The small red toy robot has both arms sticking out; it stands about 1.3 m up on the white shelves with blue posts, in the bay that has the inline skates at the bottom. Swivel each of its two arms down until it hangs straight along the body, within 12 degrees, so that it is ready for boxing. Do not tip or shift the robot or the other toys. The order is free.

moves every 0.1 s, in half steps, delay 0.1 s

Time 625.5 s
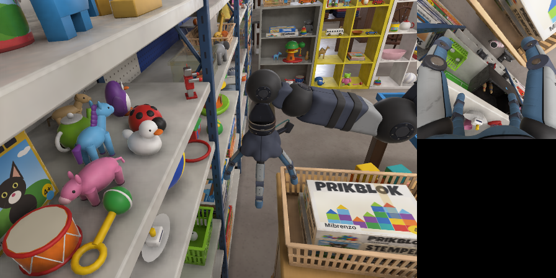C533 R527617373500600500480500402150t500414647i586500647m500586647r414500647e591572360

hold
R494490506502504511500
R486476516505508527500
R483466522507516538500
R483458525505522542500
R482450528502528544500
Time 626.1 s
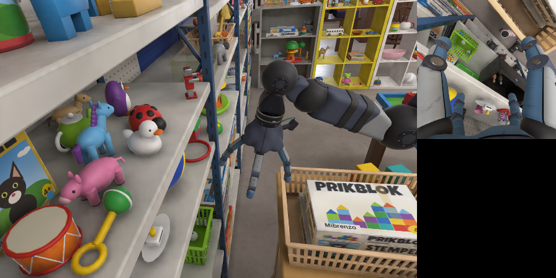C533 R524610376478598505471498404150t500414647i586500647m500586647r414500647e595577360

R482444528501532547500
R482440528498534549500
R482436531493536549500
R480432532492536550500
R479430530490534551500
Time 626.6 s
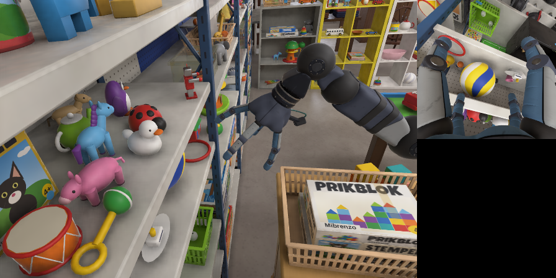C533 R517593385441579516447476418150t500414647i586500647m500586647r414500647e605584360

R479428530490530551500
R478426533490526551500
R477424531491520553500
R479426527493516549500
R481428526498510546500
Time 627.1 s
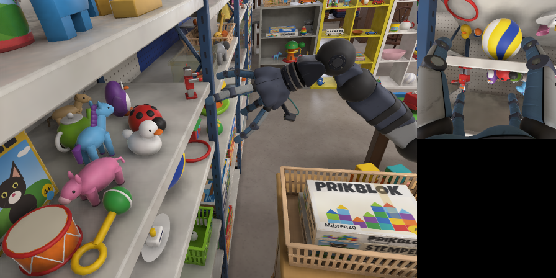C533 R511571394415545528449442436150t500414647i586500647m500586647r414500647e611588361

R483430525502508544500
R486438523506506539500
R487442520510504534500
R487448517511502529500
R491456515511502524500
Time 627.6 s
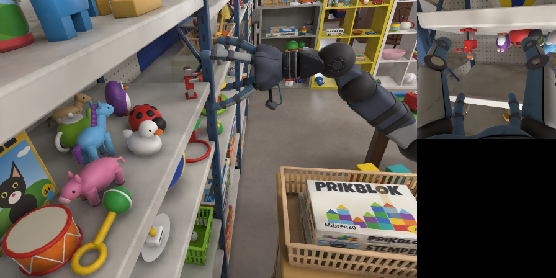C533 R506552400406511534469429436150t500414647i586500647m500586647r414500647e613589362

R495472510506502517500
hold
hold
hold
hold
R481492500500498500500
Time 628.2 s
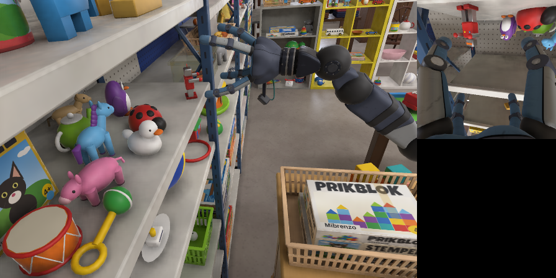C533 R505547402406500535475429434150t500414647i586500647m500586647r414500647e613589362

R463484502
R458482501500498500500
R458490498500496500500
R460494497500496500500
R464496495
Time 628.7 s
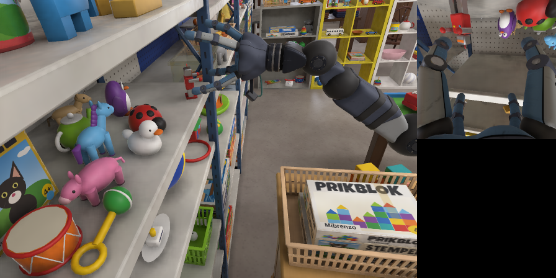C533 R496544402406500533477429433150t500414647i586500647m500586647r414500647e606584364

R470500493500498500500
R475502494
R486506497500498500500
R496508498
R503512501
